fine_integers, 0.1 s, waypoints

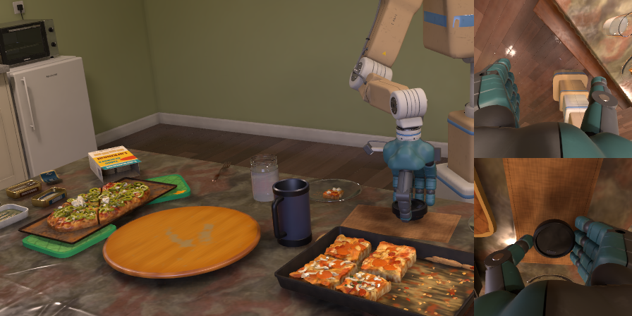R 452 -434 50, 0 0 -100, -84 53 0, 81, tips 0 -53 180, 43 53 184, 14 53 184, -14 53 184, -43 53 184. L 653 241 287, 0 0 -100, 0 -100 0, 156, tips 0 97 180, 43 -93 183, 14 -93 183, -14 -93 183, -43 -93 183. Camera 1952 -1021 728, -95 10 -31, 13 99 -9
45197,-43423,5034,-15134,27493,18,8079,0,-5330,18023,4273,5328,18356,1424,5336,18357,-1424,5331,18357,-4273,5322,18356,65302,24120,28692,-31389,-5,43,15640,0,9662,18023,4273,-9339,18343,1424,-9339,18343,-1425,-9339,18343,-4273,-9339,18343

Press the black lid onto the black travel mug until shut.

45868,-45299,8640,-14986,27544,8,6631,0,-2994,17652,4273,4152,18258,1424,4058,18259,-1424,4055,18258,-4273,4148,18258,65270,24151,28695,-31400,-6,18,15640,0,9662,18023,4273,-9339,18343,1424,-9339,18343,-1424,-9339,18343,-4273,-9339,18343
